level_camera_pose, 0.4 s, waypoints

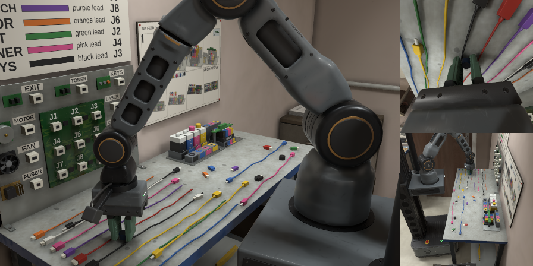R -157 427 657, 0 100 0, -99 0 10, 18. Base. Camera 1301, 0 32 95, 100 0 0
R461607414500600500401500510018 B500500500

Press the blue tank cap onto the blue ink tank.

R469594446500600500401500510000
